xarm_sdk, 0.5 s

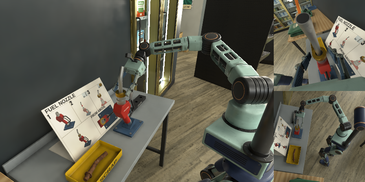R 529 262 287, -24 78 -58, 95 30 1, 73. Camera -152 719 720, 68 -56 -47, -64 -77 0
arm.set_servo_cartesian([528.7, 261.8, 287.4, 178.5, -54.4, 108.7])
arm.set_gripper_position(447)

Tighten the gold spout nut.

arm.set_servo_cartesian([529.2, 264.0, 285.8, 178.9, -54.5, 120.4])
